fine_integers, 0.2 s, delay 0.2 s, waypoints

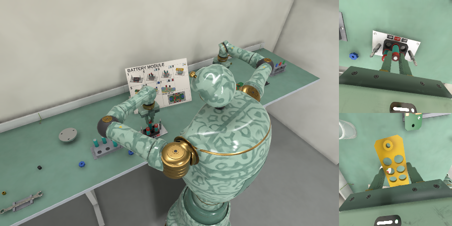R 419 -578 147, 0 0 -100, -100 4 0, 58. L 454 45 98, 0 0 -100, -25 -97 0, 20. Base. Camera -180 536 966, 49 -51 -71, -70 -71 2
41885,-57776,14741,21706,-22696,29,5760,45391,4519,9837,-31126,4017,65,1987,0,0,0

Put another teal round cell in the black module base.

41863,-57770,14698,21706,-22691,-43,4750,45391,4519,8837,-31124,4027,42,0,22,18,2
